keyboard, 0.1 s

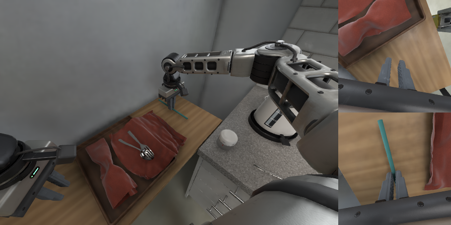R 11 403 445, 0 100 0, -70 0 -71, 7. L -250 326 77, 0 100 0, 1 0 -100, 16. Base. Head -22 45. Camera 439, 0 71 71, 100 0 0

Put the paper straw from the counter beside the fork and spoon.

R> a3 r7 s4 x1
